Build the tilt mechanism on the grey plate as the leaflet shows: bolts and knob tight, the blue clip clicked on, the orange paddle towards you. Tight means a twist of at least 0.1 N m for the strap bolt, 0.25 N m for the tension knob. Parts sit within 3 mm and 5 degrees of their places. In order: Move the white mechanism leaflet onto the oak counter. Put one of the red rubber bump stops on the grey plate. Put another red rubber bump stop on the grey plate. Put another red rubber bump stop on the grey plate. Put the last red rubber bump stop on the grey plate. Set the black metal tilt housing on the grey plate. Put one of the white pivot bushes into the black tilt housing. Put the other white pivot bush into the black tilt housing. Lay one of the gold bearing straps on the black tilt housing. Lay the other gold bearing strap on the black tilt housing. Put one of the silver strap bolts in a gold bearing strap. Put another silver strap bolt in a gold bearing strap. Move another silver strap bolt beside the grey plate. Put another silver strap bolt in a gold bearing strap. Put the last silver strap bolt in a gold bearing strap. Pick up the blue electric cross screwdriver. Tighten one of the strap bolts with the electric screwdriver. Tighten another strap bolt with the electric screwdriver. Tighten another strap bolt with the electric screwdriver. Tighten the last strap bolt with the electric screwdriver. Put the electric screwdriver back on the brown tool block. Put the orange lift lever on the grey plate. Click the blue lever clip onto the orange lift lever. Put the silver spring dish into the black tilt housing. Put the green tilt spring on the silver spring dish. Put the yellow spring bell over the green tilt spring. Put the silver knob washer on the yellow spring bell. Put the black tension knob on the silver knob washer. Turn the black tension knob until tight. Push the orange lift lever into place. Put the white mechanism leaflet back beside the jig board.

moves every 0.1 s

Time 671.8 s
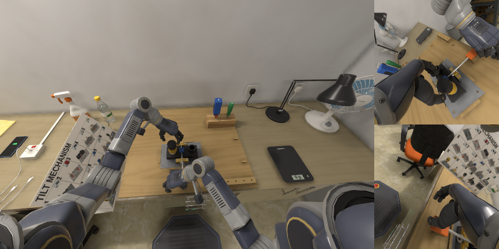C550 R489673296500600500400500492050t515514625i524579625m506580626r490540566l479539560e555634238 L481645346499600499401499514058t515490624i524416626m506416625r490460566l478461559e432616285 E496550

hold
hold
hold
hold
hold
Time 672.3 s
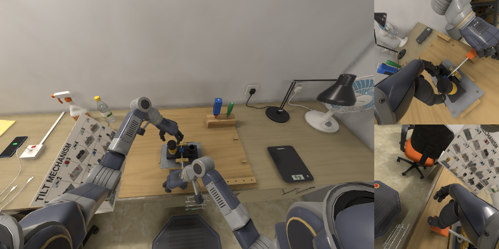C550 R489673296500600500400500492050t515514625i524579625m506580626r490540566l479539560e555634238 L481645346499600499401499514058t515490624i524416626m506416625r490460566l478461559e432616285 E496550

hold
hold
hold
hold
hold
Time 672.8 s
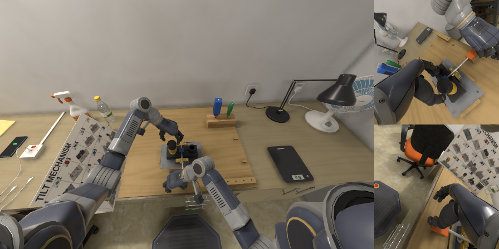C550 R489673296500600500400500492050t515514625i524579625m506580626r490540566l479539560e555634238 L481645346499600499401499514058t515490624i524416626m506416625r490460566l478461559e432616285 E496550

hold
hold
hold
hold
hold
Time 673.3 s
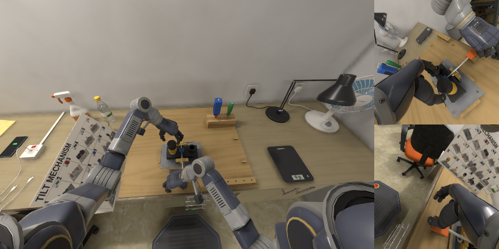C550 R489673296500600500400500492050t515514625i524579625m506580626r490540566l479539560e555634238 L481645346499600499401499514058t515490624i524416626m506416625r490460566l478461559e432616285 E496550

hold
hold
hold
hold
hold
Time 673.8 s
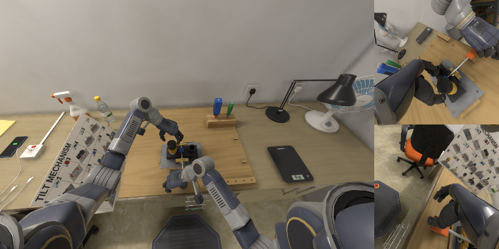C550 R489673296500600500400500492050t515514625i524579625m506580626r490540566l479539560e555634238 L481645346499600499401499514058t515490624i524416626m506416625r490460566l478461559e432616285 E496550

hold
hold
hold
hold
hold
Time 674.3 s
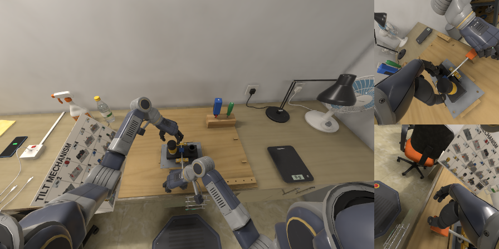C550 R489673296500600500400500492050t515514625i524579625m506580626r490540566l479539560e555634238 L481645346499600499401499514058t515490624i524416626m506416625r490460566l478461559e432616285 E496550

hold
hold
hold
hold
hold
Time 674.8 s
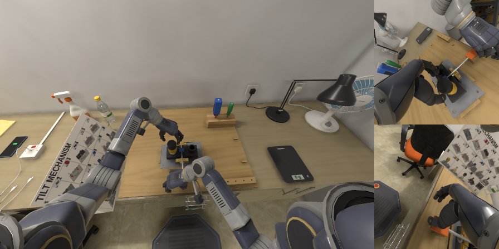C550 R489673296500600500400500492050t515514625i524579625m506580626r490540566l479539560e555634238 L481645346499600499401499514058t515490624i524416626m506416625r490460566l478461559e432616285 E496550

hold
hold
hold
hold
hold
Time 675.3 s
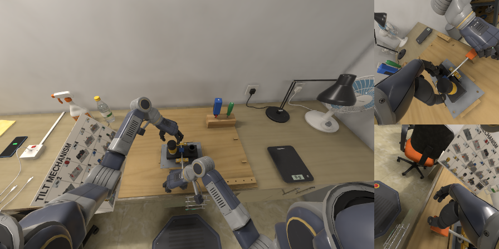C550 R489673296500600500400500492050t515514625i524579625m506580626r490540566l479539560e555634238 L481645346499600499401499514058t515490624i524416626m506416625r490460566l478461559e432616285 E496550

hold
hold
hold
hold
hold
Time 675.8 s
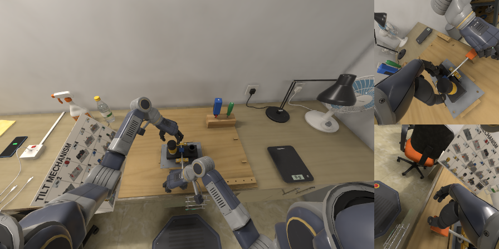C550 R489673296500600500400500492050t515514625i524579625m506580626r490540566l479539560e555634238 L481645346499600499401499514058t515490624i524416626m506416625r490460566l478461559e432616285 E496550

hold
hold
hold
hold
hold
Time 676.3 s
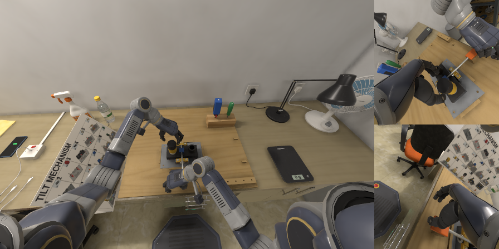C550 R489673296500600500400500492050t515514625i524579625m506580626r490540566l479539560e555634238 L481645346499600499401499514058t515490624i524416626m506416625r490460566l478461559e432616285 E496550

hold
hold
hold
hold
hold
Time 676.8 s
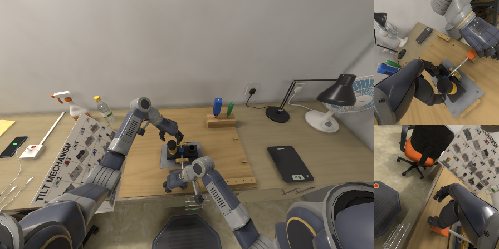C550 R489673296500600500400500492050t515514625i524579625m506580626r490540566l479539560e555634238 L481645346499600499401499514058t515490624i524416626m506416625r490460566l478461559e432616285 E496550

hold
R501496497
R502491495
R503482497
R504476504501500500500
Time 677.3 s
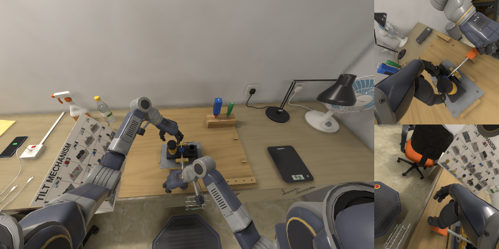C550 R489669295500600500400500492050t515514625i524579625m506580626r490540566l479539560e555633237 L481645346499600499401499514058t515490624i524416626m506416625r490460566l479461559e432616285 E496550

R503483519505500501500
R502494533509500501500
R502500541510500501500
R503502542511500501500
R502503542512500501500
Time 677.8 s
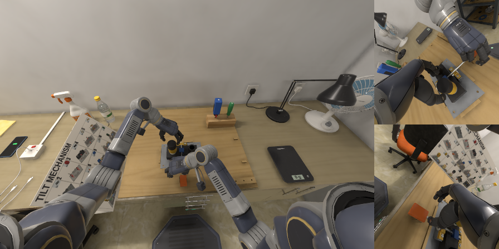C550 R491665312499599515400500492050t515514625i524579625m506580626r490540566l479539560e556634248 L481645346499600499401499514058t515490624i524416626m506416625r490460566l479461559e432616285 E496550

R501505539511500501500
R501512526507500501500
R500519512
R499521504
R498520501501500500500
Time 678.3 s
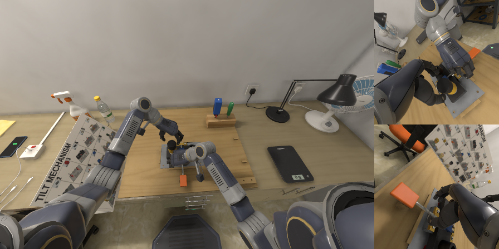C550 R490673325498597525400500492050t515514625i524579625m506580626r490540566l479539560e556634253 L481645346499600499401499514058t515490624i524416626m506416625r490460566l479461559e432616285 E496550

R498516499
R499512498
R500506499
R500502499
hold
hold
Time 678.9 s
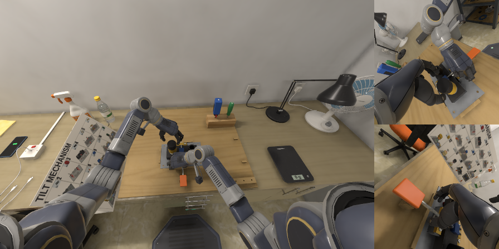C550 R490678326498597526400500492050t515514625i524579625m506580626r490540566l479539560e556634252 L481645346499600499401499514058t515490624i524416626m506416625r490460566l479461559e432616285 E496550

R500499501
R499499503
R499499504
R500499503
R500499503
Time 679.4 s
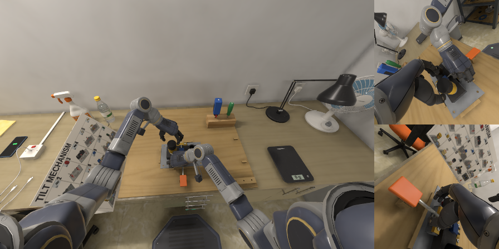C550 R489678327498597526400500492050t515514625i524579625m506580626r490540566l479539560e556634254 L481645346499600499401499514058t515490624i524416626m506416625r490460566l479461559e432616285 E496550

R500500502
hold
hold
hold
hold
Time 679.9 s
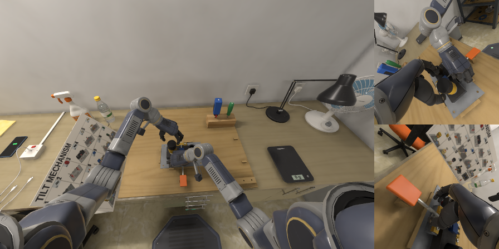C550 R489678328498597526400500492050t515514625i524579625m506580626r490540566l479539560e556634255 L481645346499600499401499514058t515490624i524416626m506416625r490460566l478461559e432616285 E496550

hold
hold
hold
R501499497
R502498494
